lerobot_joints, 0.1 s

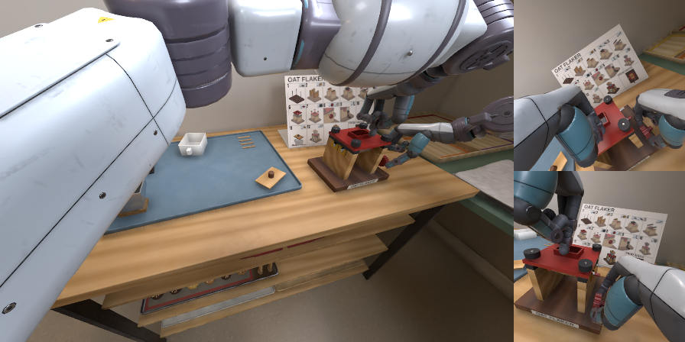R joints 91 89 -54 103 112 -47 4, 693 -491 72, 2 43 -90, 99 14 9, 14, tips 22 35 153, 23 82 154, 9 56 78. L joints 145 -15 -91 74 72 -92 95, 691 -396 178, 1 -1 -100, -99 -12 0, 0, tips 30 -55 100, 26 -58 153, 8 -54 93. Torso joints 279. Camera 263 -9 400, 78 -8 -62, -11 -99 0
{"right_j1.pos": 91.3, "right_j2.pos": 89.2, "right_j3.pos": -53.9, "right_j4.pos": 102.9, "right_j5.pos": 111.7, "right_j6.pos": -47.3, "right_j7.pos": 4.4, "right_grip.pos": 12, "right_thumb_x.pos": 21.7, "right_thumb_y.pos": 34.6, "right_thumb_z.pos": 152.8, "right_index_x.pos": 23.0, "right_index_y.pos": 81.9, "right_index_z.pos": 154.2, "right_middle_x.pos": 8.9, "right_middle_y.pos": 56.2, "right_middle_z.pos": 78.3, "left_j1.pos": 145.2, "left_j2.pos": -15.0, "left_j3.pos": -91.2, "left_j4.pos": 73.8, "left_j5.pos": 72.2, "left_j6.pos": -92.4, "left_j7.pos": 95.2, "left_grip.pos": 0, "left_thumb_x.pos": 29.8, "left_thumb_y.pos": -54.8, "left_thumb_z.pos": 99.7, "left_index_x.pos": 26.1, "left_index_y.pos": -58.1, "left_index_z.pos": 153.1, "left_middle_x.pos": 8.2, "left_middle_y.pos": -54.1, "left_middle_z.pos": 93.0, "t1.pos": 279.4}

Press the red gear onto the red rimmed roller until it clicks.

{"right_j1.pos": 90.9, "right_j2.pos": 90.3, "right_j3.pos": -53.9, "right_j4.pos": 103.1, "right_j5.pos": 113.6, "right_j6.pos": -44.0, "right_j7.pos": 2.3, "right_grip.pos": 0, "right_thumb_x.pos": 22.4, "right_thumb_y.pos": 42.5, "right_thumb_z.pos": 151.0, "right_index_x.pos": 23.6, "right_index_y.pos": 74.9, "right_index_z.pos": 152.8, "right_middle_x.pos": 8.9, "right_middle_y.pos": 56.2, "right_middle_z.pos": 78.2, "left_j1.pos": 145.2, "left_j2.pos": -15.0, "left_j3.pos": -91.2, "left_j4.pos": 73.8, "left_j5.pos": 72.2, "left_j6.pos": -92.5, "left_j7.pos": 95.2, "left_grip.pos": 0, "left_thumb_x.pos": 29.9, "left_thumb_y.pos": -55.0, "left_thumb_z.pos": 99.6, "left_index_x.pos": 25.3, "left_index_y.pos": -59.2, "left_index_z.pos": 153.5, "left_middle_x.pos": 8.8, "left_middle_y.pos": -54.3, "left_middle_z.pos": 93.4, "t1.pos": 279.4}
